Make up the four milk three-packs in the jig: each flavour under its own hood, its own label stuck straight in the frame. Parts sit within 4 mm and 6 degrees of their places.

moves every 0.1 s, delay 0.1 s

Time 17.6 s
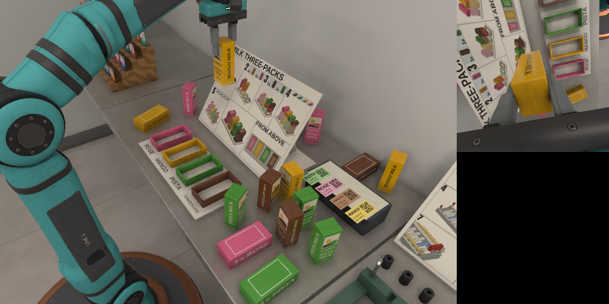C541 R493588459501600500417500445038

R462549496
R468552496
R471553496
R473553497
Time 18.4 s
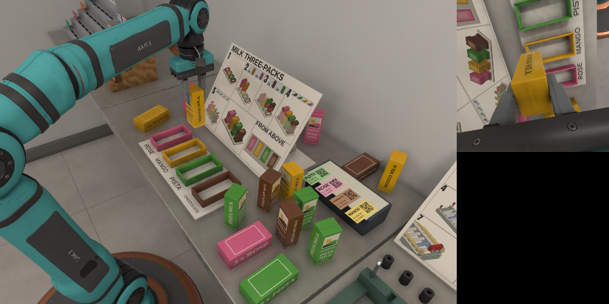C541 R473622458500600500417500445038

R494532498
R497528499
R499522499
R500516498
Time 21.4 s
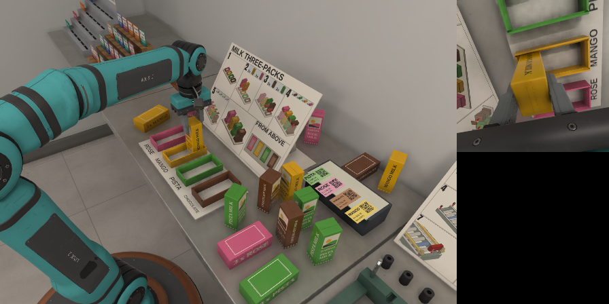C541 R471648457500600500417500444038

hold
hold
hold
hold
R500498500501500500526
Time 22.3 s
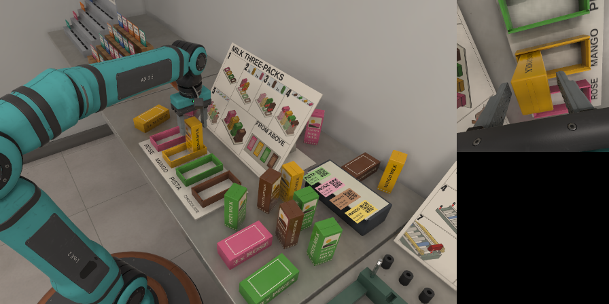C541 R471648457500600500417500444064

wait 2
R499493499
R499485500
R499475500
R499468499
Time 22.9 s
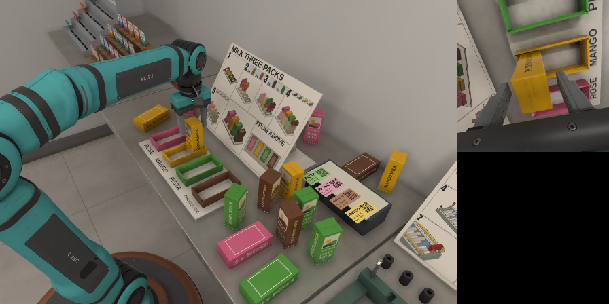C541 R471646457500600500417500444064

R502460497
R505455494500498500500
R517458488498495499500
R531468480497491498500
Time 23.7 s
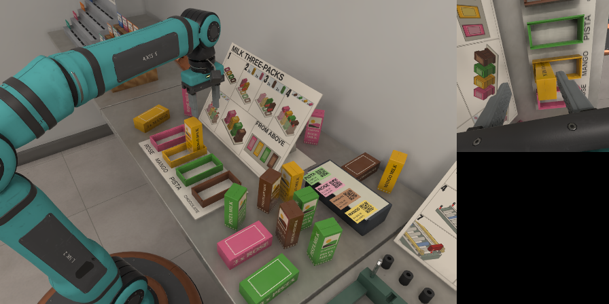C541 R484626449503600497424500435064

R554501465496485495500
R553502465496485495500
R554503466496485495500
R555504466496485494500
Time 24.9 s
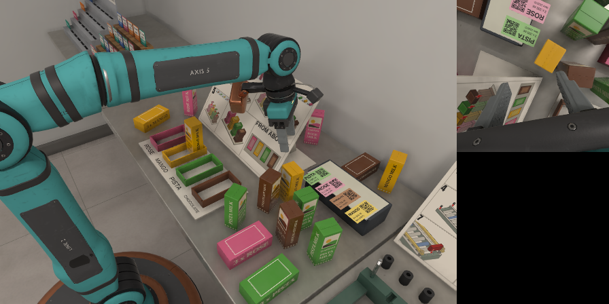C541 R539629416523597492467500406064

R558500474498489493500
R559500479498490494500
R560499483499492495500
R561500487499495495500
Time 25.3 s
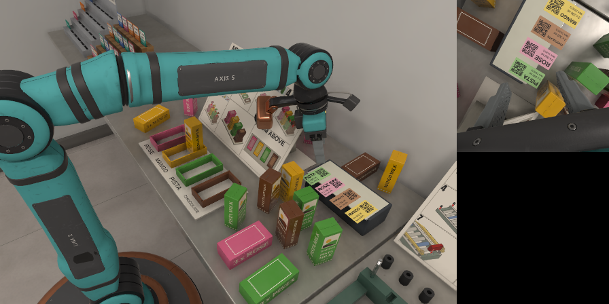C541 R559629407530595495480501402064

R562500491
R562501497500500496500
R562501502500502497500
R562501505500504497500
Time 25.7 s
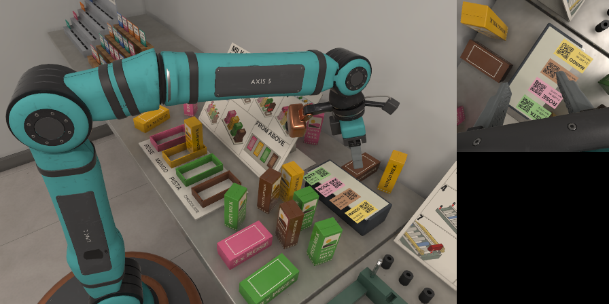C541 R580629403534594496484501401064

R559501509500507496500
R555504514500511496500
R545506518500514495500
R533509520499515495500
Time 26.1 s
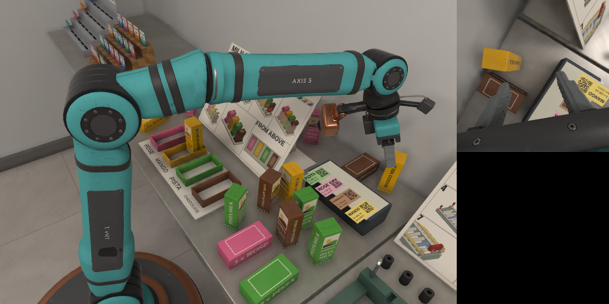C541 R600630406536593493478502403064

R521509519498515494500
R511509518498514495500
R507508515498512496500
R506507513499510497500
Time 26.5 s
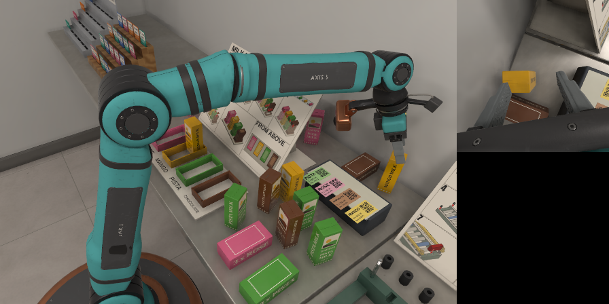C541 R610633412540591485461502408064

R505505511499508497500
R504503509499507497500
R502502506499505498500
hold
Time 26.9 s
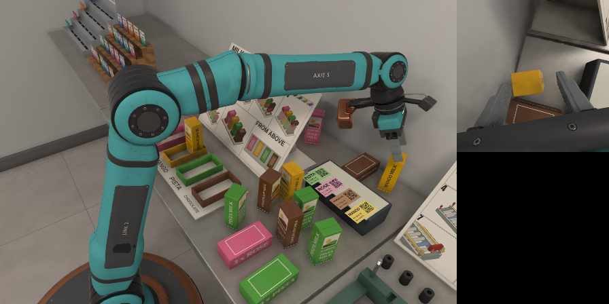C541 R612636416541589479451502413064

hold
hold
R500505501
R501512502
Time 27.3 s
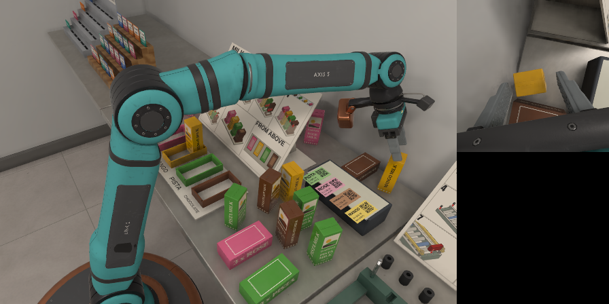C541 R612636417541589478449502414064

R501519502
R501521501500501500500
R501520501
R502519501
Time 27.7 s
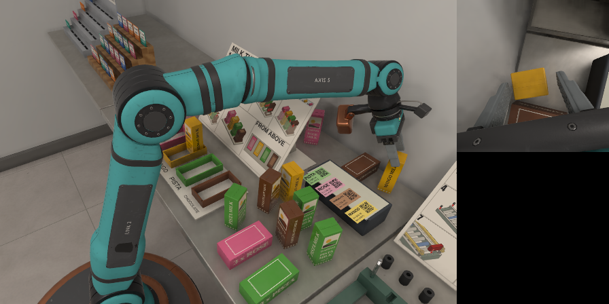C541 R613643418541589478448502414064

R501517502
R500513501
R500508501
hold
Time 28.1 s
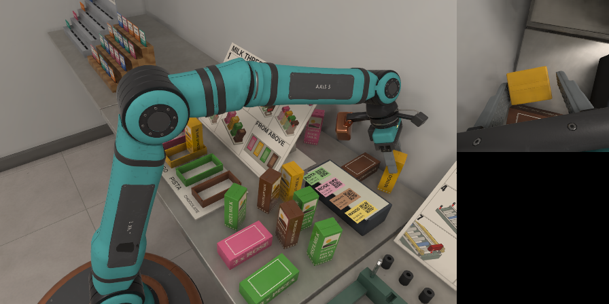C541 R614649418541589477448502415064

hold
hold
hold
R498498500500500500496
hold
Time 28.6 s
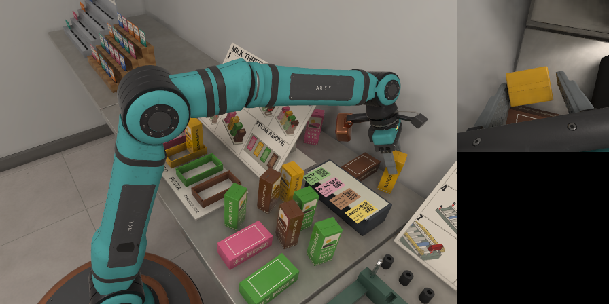C541 R614649418540589478448502415064

R499498500500500500496
R499499500
R499499500500500500496
hold
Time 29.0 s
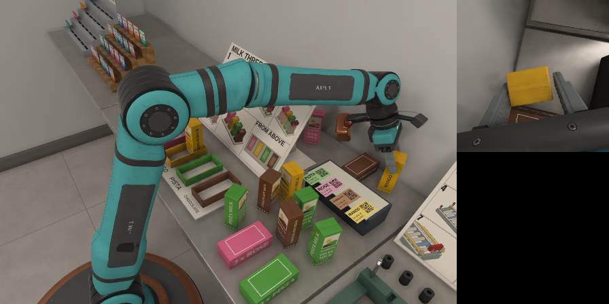C541 R614649418540589478448502415051

R499498500500500500496
hold
R499498500500500499496
hold
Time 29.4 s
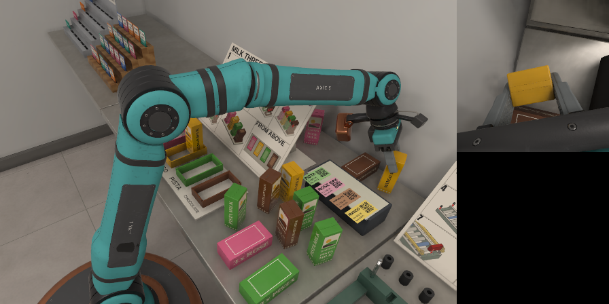C541 R614649418540589477448502415048

R499499500500500499496
hold
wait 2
R498490499500499500500
R497481497500498500500
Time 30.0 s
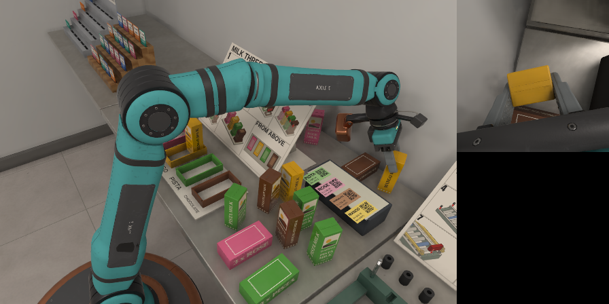C541 R614649418541588477448502415048

R495469496500497500500
R493461495500496500500
R492453493500496500500
R489447488500495500500
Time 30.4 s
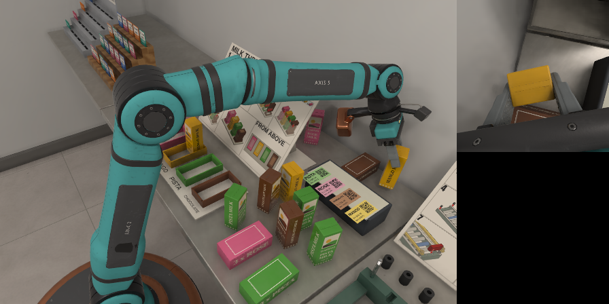C541 R613642417541589479451502413048

R484447479499495499500
R478451471499495499500
R472456465499495499500
R466461464499495500500
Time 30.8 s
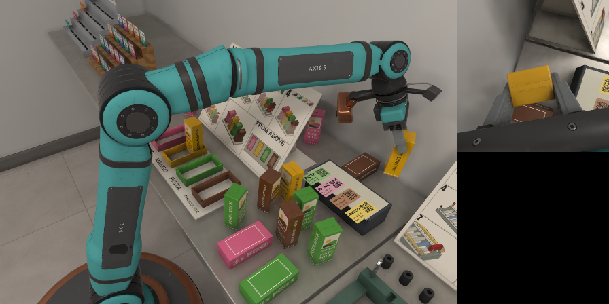C541 R608625411542588481456501410048

R456469471499493500500
R447476481498491500500
R440483493499489500500
R437489502499488500500
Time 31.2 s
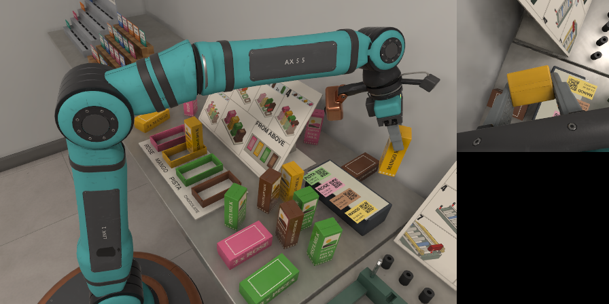C541 R596615401544588483463501407048

R436494509500488500500
R436497513500487501500
R436499517500487501500
R436500519500487501500
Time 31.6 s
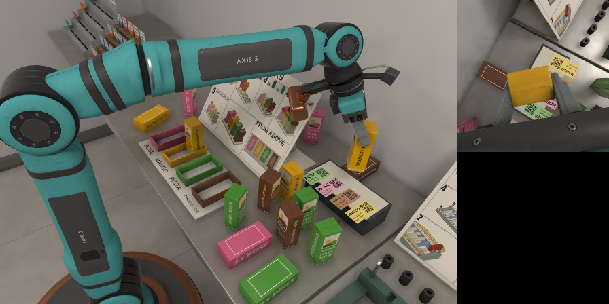C541 R575612402546588489477500403048

R436500518500487501500
R435499518501487501500
R435499518501487501500
R435500518501487501500
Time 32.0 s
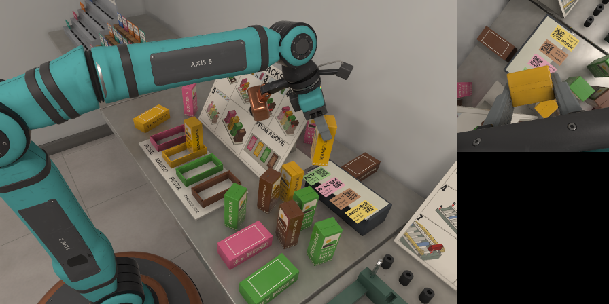C541 R553613408547588496492500400048

R437502518500486501500
R439503518500486501500
R439503518500486501500
R438501518500487501500
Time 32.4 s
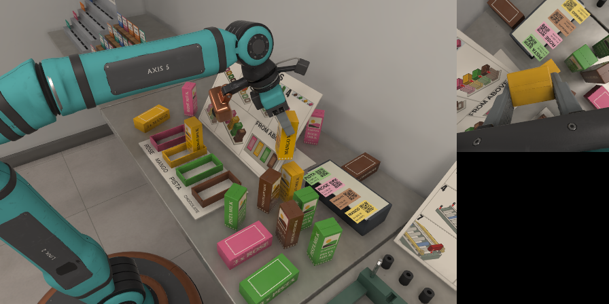C541 R532613415546589503508500400048

R437500517500487501500
R437500517501487501500
R436501517501487501500
R435503518501486501500
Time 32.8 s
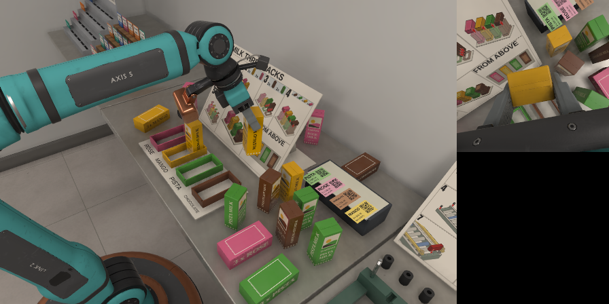C541 R512614420545589510523499403048

R435503520500486500500
R437504522500486500500
R438506525500487501500
R440509527501488501500
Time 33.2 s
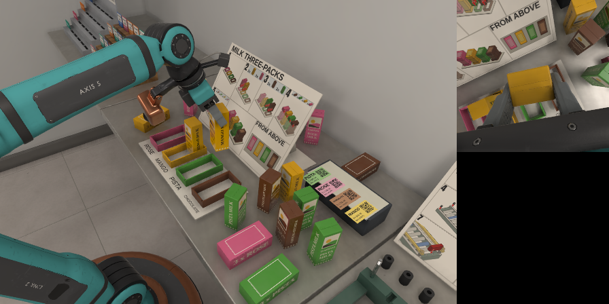C541 R490616427543589517537499407048

R445514529501489501500
R450518530501490501500
R459522532500491500500
R466524534500493500500
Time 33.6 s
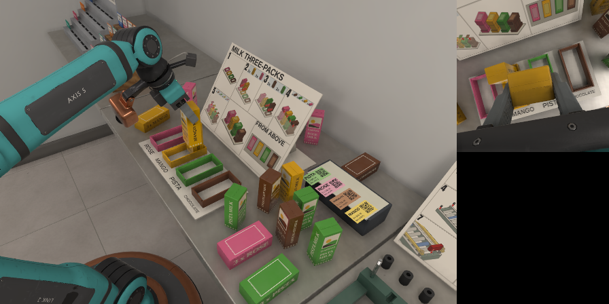C541 R471620436541589523549500413048

R475525532500495500500
R482525530501496500500
R491525522
R497524515
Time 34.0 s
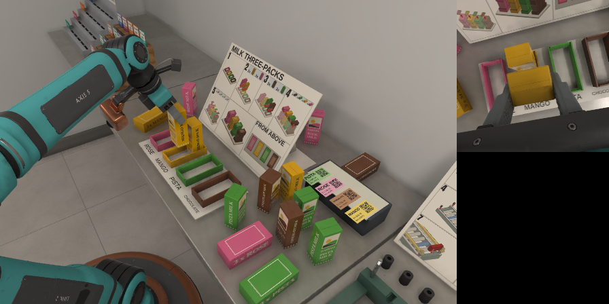C541 R462629446539588525555499416048

R501521509
R503517505
R502510503
hold
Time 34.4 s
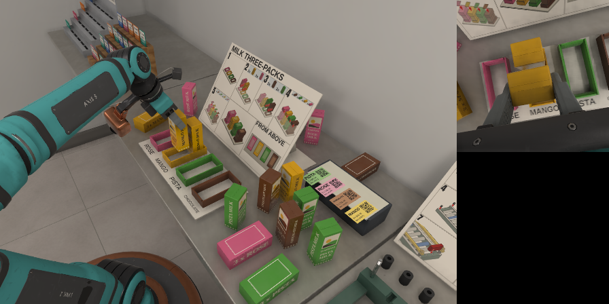C541 R462637450539588526556500417048

hold
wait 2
R501500500
R502502501
R503504502500499500500
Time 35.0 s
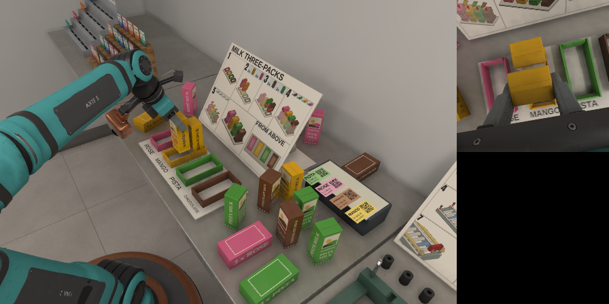C541 R462638451539588526556500417048

R503504502
R503505502
R502505501
R501506501
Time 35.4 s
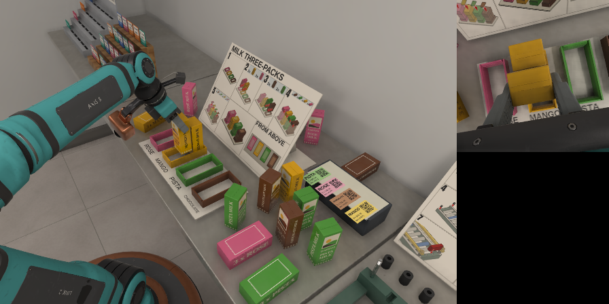C541 R463640451539588526556500417048

R501506501
R500506501
R500506500
R500506500
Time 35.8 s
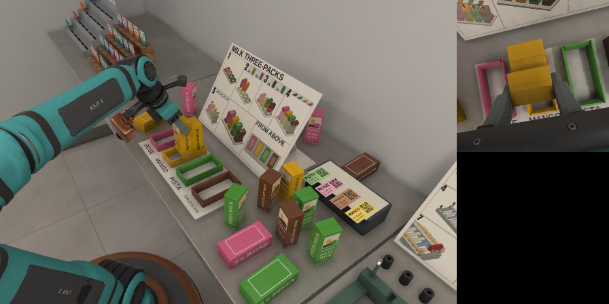C541 R464642452539588526556500417048

R500506499
R500506500
R500506500
R500506500
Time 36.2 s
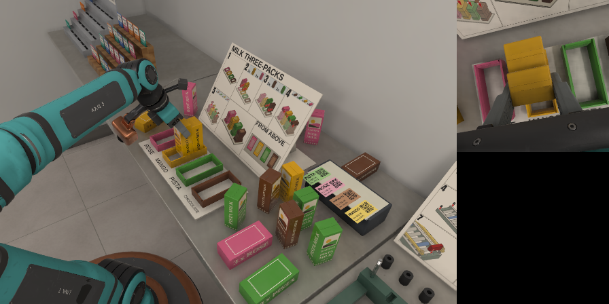C541 R464645452538588526556500417048

R499507500
R499505499
hold
hold
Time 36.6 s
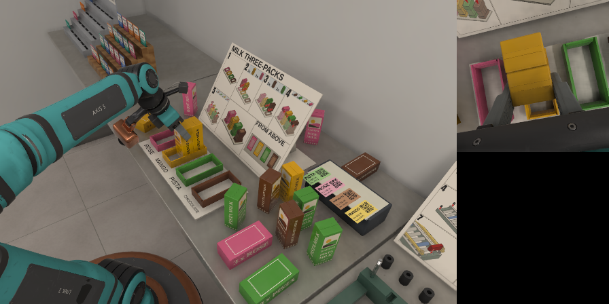C541 R464647452539588526556500417048

hold
R500500500500500500516
hold
hold
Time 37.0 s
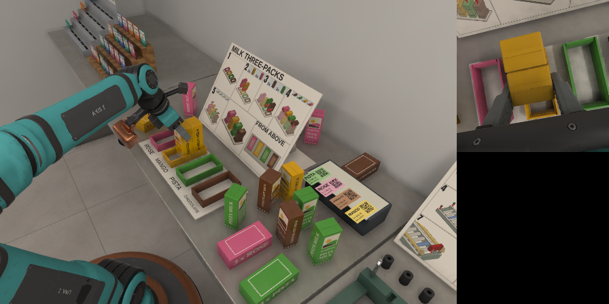C541 R464647452539588527556500417060

R499500500
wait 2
R499497499
R496491498
R492483496
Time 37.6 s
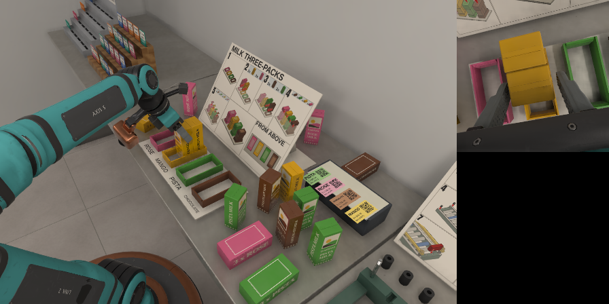C541 R464647452539588527556500417064

R488474493
R486468489499501500500
R489465485499505501500
R493467483499510502500
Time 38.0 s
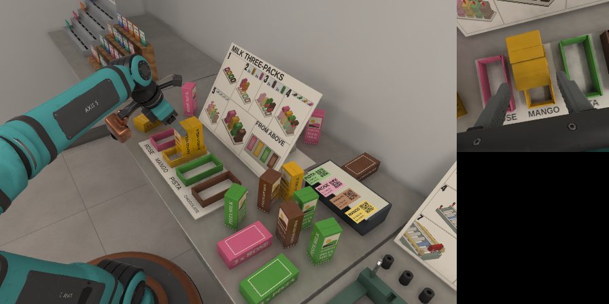C541 R460639449539588526556500417064

R502476482499516503500
R508486483498520503500
R514494484498522503500
R516498485498523503500
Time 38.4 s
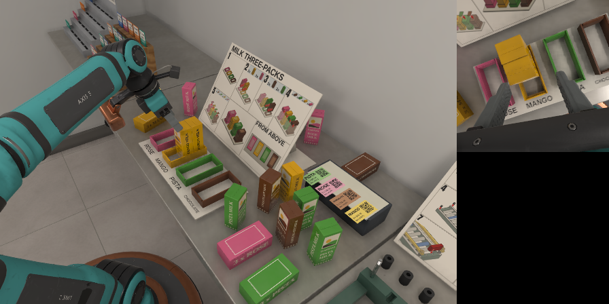C541 R461631443540590518540501408064

R517500484499523503500
R518500484499523503500
R517499484499523503500
R517499484499523504500
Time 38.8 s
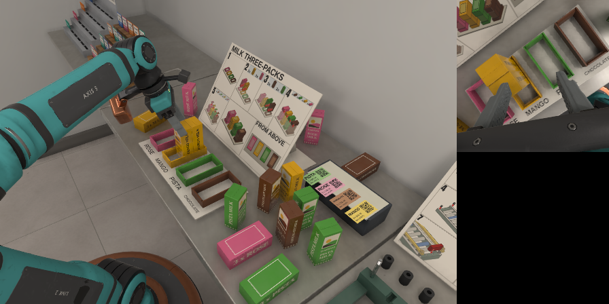C541 R467631438539592506514501401064

R516499484500523504500
R516499484500523504500
R515499485500523503500
R515498486500523503500
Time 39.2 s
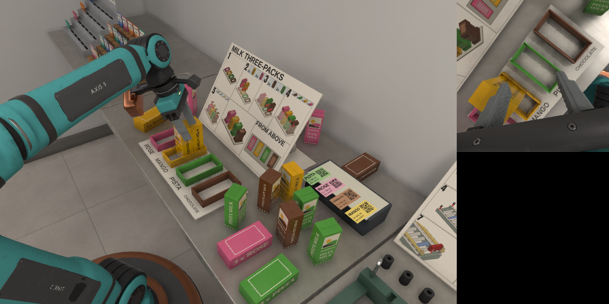C541 R473631433535594496487500401064

R515499486501523503500
R515499485501523503500
R515499485501523503500
R516499485501523503500
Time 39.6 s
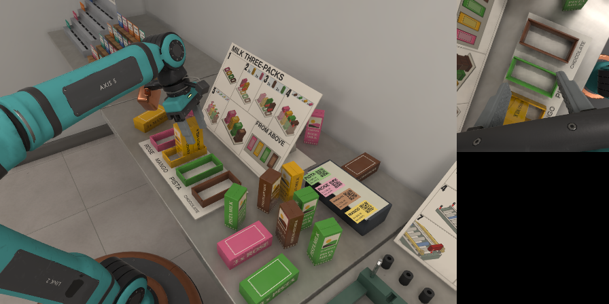C541 R478631428529595488461500408064

R516499486502522503500
R516500486502522503500
R515499487502523503500
R515499486502523503500
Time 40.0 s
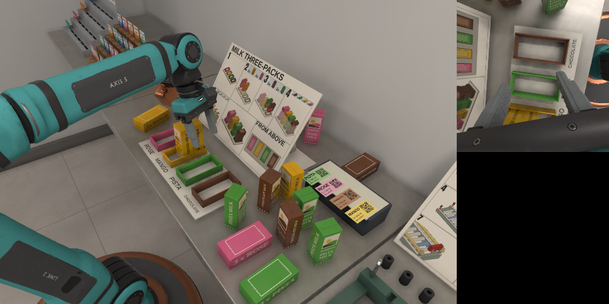C541 R484631423521596484438500421064

R515498485502523502500
R515498485503523502500
R515498486503523502500
R515498487503523502500
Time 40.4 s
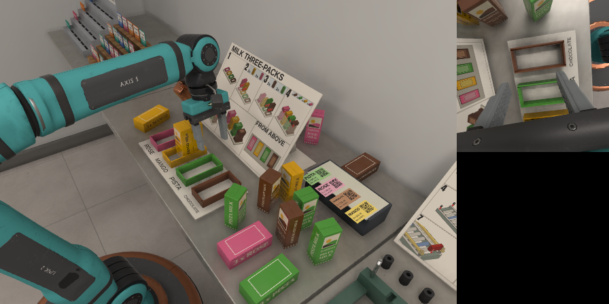C541 R489631419513597482419500441064

R515499487503522502500
R516499487503522501500
R516499487503522501500
R516498487503523500500
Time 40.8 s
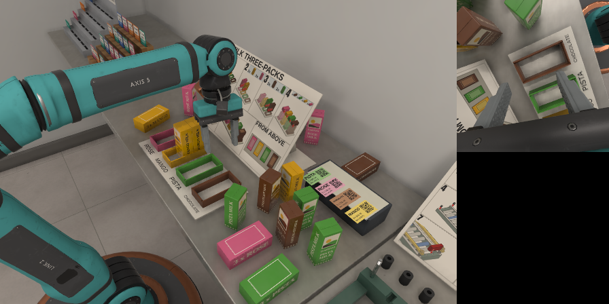C541 R494631414506598483407500464064

R515498488503523500500
R515498488504523500500
R516499488504523500500
R517499488504523500500
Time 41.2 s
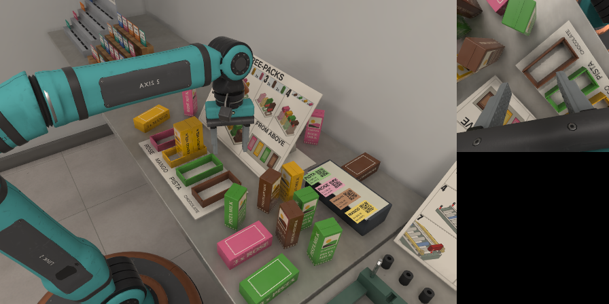C541 R500631410501599487400500491064

R517500487503523500500
R517499487503522499500
R517499487503522499500
R517499488503522498500
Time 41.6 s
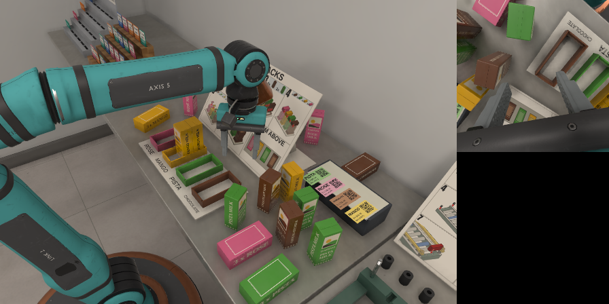C541 R506631406498600491402500517064

R518500489503523498500
R519500490503523498500
R519499490503523498500
R520499491503522498500
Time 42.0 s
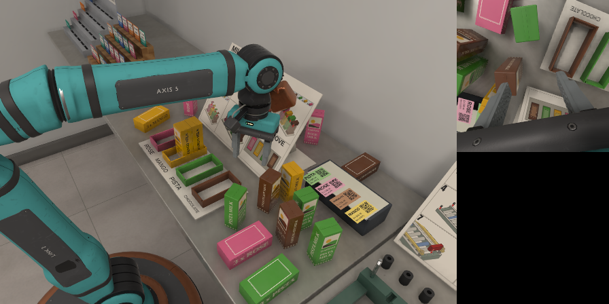C541 R512631403498600495410500543064

R522499493503522498500
R524500495502523498500
R527501499502522498500
R528502502501522498500
